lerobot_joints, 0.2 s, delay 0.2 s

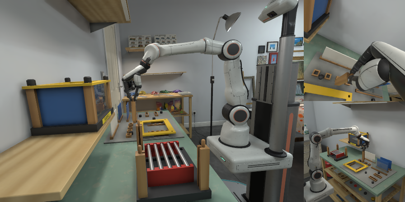R joints 9 1 91 -19 59 -10, 651 -77 207, 0 0 -100, 97 -22 0, 0, tips 21 52 176, 23 78 178, 9 64 90, -14 60 80, -31 59 73. Torso joints 356. Base. Camera 599 813 342, -7 -98 -18, -100 8 -5
{"j1.pos": 8.5, "j2.pos": 1.5, "j3.pos": 91.2, "j4.pos": -19.0, "j5.pos": 58.7, "j6.pos": -10.1, "grip.pos": 0, "thumb_x.pos": 21.2, "thumb_y.pos": 52.3, "thumb_z.pos": 176.4, "index_x.pos": 23.0, "index_y.pos": 77.6, "index_z.pos": 178.3, "middle_x.pos": 9.2, "middle_y.pos": 63.9, "middle_z.pos": 89.8, "ring_x.pos": -14.3, "ring_y.pos": 60.2, "ring_z.pos": 80.1, "little_x.pos": -30.7, "little_y.pos": 59.0, "little_z.pos": 72.7, "t1.pos": 355.8, "forward.pos": 0.0, "left.pos": 0.0, "turn_left.pos": 0.0}

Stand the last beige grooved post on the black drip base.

{"j1.pos": 8.4, "j2.pos": -3.6, "j3.pos": 96.1, "j4.pos": -7.9, "j5.pos": 59.7, "j6.pos": -28.8, "grip.pos": 0, "thumb_x.pos": 22.3, "thumb_y.pos": 64.1, "thumb_z.pos": 173.1, "index_x.pos": 25.0, "index_y.pos": 65.0, "index_z.pos": 174.4, "middle_x.pos": 9.2, "middle_y.pos": 63.9, "middle_z.pos": 89.8, "ring_x.pos": -14.7, "ring_y.pos": 60.6, "ring_z.pos": 79.6, "little_x.pos": -30.0, "little_y.pos": 58.7, "little_z.pos": 73.2, "t1.pos": 355.8, "forward.pos": -0.1, "left.pos": 0.0, "turn_left.pos": 0.0}
